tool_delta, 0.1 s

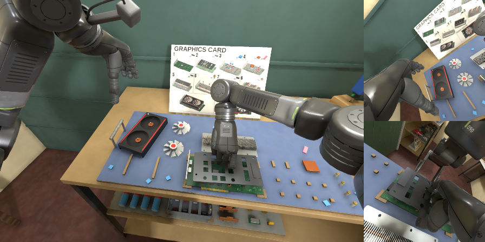R 143 468 319, 8 100 -3, -14 -1 -99, 16, tips 18 25 107, 20 68 108, 6 45 63, -11 43 56, -22 42 51. L -144 213 365, 0 100 0, -14 0 -99, 96, tips 15 12 123, 21 -106 124, 4 -106 125, -13 -107 122, -28 -104 102. Base. Camera 515, -1 68 74, 100 2 0

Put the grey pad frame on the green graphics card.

R498500515500500497485t502518492i501482490m500500500r500500500l500500500 L500500500500500500500
